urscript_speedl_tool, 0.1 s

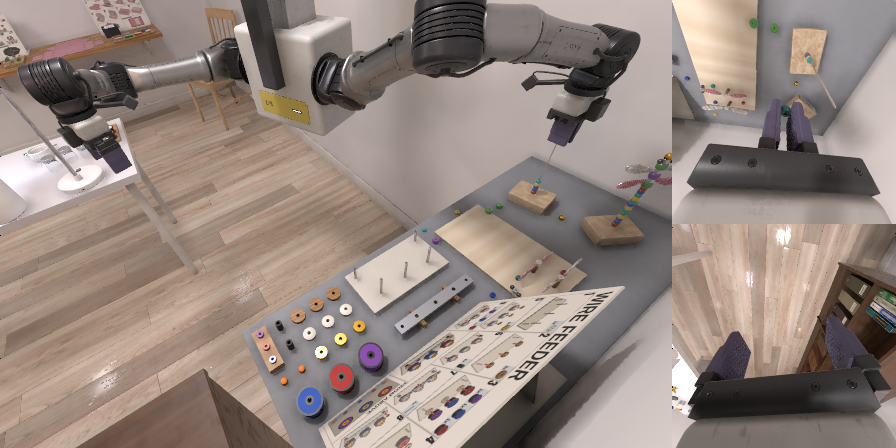R -557 362 601, 0 100 0, 79 0 -61, 94. L 457 410 608, 0 100 0, 84 0 55, 12. Base. Camera 1450, -7 72 69, 100 10 0

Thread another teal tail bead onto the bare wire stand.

speedl(in_tool([0.000, 0.000, 0.000, 0.00, 0.00, 0.00]), a=5) # right
rq_move(0) # right
speedl(in_tool([0.037, 0.134, -0.058, 0.00, 0.00, 0.00]), a=5) # left
rq_move(231) # left
set_base([0.000, 0.000, 0.00])
